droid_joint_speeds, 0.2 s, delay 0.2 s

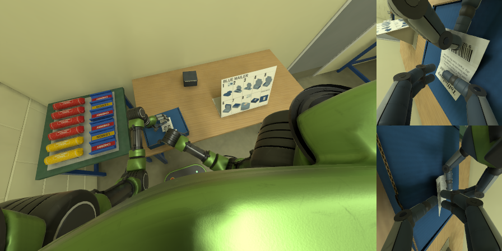R joints -46 -10 111 -7 -92 40, 430 15 108, 78 7 -62, 62 5 78, 3, tips 0 -10 143, 12 10 145, -12 10 145. L joints -9 5 93 14 -98 -63, 505 17 103, 14 -79 -60, -24 56 -79, 13, tips 0 15 145, 12 -15 147, -12 -16 147. Torso joints 710. Base. Camera 88 -17 893, 39 -12 -91, -30 -95 0

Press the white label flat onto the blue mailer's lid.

[-0.04, -0.04, 0.03, -0.01, 0.00, 0.04, 1.00, 0.000, 0.000, 0.000, 0.000, 0.000, 0.000, 0.000, 0.000, 0.000, 0.00, 0.00, 0.00, 0.00, 0.00, 0.00, 0.74, 0.000, 0.000, 0.000, 0.000, 0.000, 0.000, 0.000, 0.000, 0.000, 0.000, 0.000, 0.000, 0.00]
